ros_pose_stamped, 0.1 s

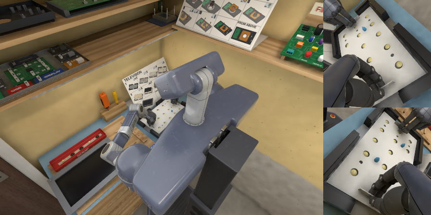R 465 -456 854, 0 -13 -99, -5 99 -13, 0, tips 15 40 124, 23 53 125, 7 53 125, -10 43 56, -22 42 50. L 446 -165 855, -1 11 -99, -5 99 11, 0, tips 15 -41 124, 23 -54 125, 5 -53 125, -10 -43 56, -22 -42 51. Base. Camera -152 334 1828, 49 -50 -72, -72 -70 -1
right_pose: {position: {x: 0.4649, y: -0.4563, z: 0.8538}, orientation: {x: 0.027, y: -0.998, z: 0.065, w: 0.001}}
right_gripper: {position: 0.0000}
right_thumb: {thumb_x: 0.0154, thumb_y: 0.0402, thumb_z: 0.1240}
right_index: {index_x: 0.0235, index_y: 0.0526, index_z: 0.1254}
right_middle: {middle_x: 0.0065, middle_y: 0.0530, middle_z: 0.1248}
right_ring: {ring_x: -0.0101, ring_y: 0.0432, ring_z: 0.0557}
right_little: {little_x: -0.0221, little_y: 0.0418, little_z: 0.0504}
left_pose: {position: {x: 0.4457, y: -0.1647, z: 0.8548}, orientation: {x: 0.026, y: -0.998, z: -0.055, w: 0.003}}
left_gripper: {position: 0.0000}
left_thumb: {thumb_x: 0.0147, thumb_y: -0.0411, thumb_z: 0.1244}
left_index: {index_x: 0.0227, index_y: -0.0537, index_z: 0.1249}
left_middle: {middle_x: 0.0049, middle_y: -0.0532, middle_z: 0.1251}
left_ring: {ring_x: -0.0101, ring_y: -0.0429, ring_z: 0.0559}
left_little: {little_x: -0.0220, little_y: -0.0419, little_z: 0.0507}
base: {forward: 0.0000, left: 0.0000, turn_left: 0.000}

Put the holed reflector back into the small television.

right_pose: {position: {x: 0.4651, y: -0.4550, z: 0.8542}, orientation: {x: 0.027, y: -0.997, z: 0.065, w: 0.001}}
right_gripper: {position: 0.0003}
right_thumb: {thumb_x: 0.0162, thumb_y: 0.0526, thumb_z: 0.1187}
right_index: {index_x: 0.0217, index_y: 0.0451, index_z: 0.1222}
right_middle: {middle_x: 0.0060, middle_y: 0.0479, middle_z: 0.1224}
right_ring: {ring_x: -0.0102, ring_y: 0.0435, ring_z: 0.0556}
right_little: {little_x: -0.0217, little_y: 0.0418, little_z: 0.0503}
left_pose: {position: {x: 0.4454, y: -0.1635, z: 0.8540}, orientation: {x: 0.026, y: -0.998, z: -0.055, w: 0.003}}
left_thumb: {thumb_x: 0.0161, thumb_y: -0.0545, thumb_z: 0.1194}
left_index: {index_x: 0.0225, index_y: -0.0488, index_z: 0.1228}
left_middle: {middle_x: 0.0050, middle_y: -0.0431, middle_z: 0.1197}
left_ring: {ring_x: -0.0102, ring_y: -0.0432, ring_z: 0.0558}
left_little: {little_x: -0.0216, little_y: -0.0419, little_z: 0.0507}
